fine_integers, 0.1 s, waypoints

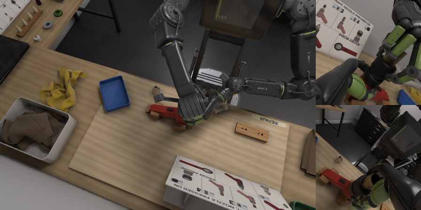R 492 -68 208, 0 0 -100, -99 -13 0, 66, tips 15 6 124, 24 88 125, 7 88 125, -10 40 66, -21 39 60. L 490 -68 129, 25 -90 -34, -96 -27 0, 52, tips 16 -15 124, 24 -82 125, 6 -84 125, -10 -43 56, -22 -42 51. Camera 857 -14 962, -38 -19 -91, -36 93 -4
49173,-6794,20810,23598,-20715,84,6648,1524,630,12426,2392,8775,12510,663,8780,12488,-977,4028,6594,-2101,3860,5964,49049,-6826,12912,16972,-12807,11830,5245,1589,-1535,12420,2426,-8184,12499,646,-8377,12543,-1023,-4264,5611,-2196,-4160,5058

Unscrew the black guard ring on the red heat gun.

49327,-6977,20770,16866,-26534,-33,5700,1525,1130,12426,2392,8176,12510,663,8280,12488,-982,4023,6603,-2109,3914,5937,49042,-6813,12911,17003,-12808,11856,3816,1597,-3616,12033,2342,-7190,12399,695,-7393,12338,-1058,-4208,5598,-2129,-4081,5105
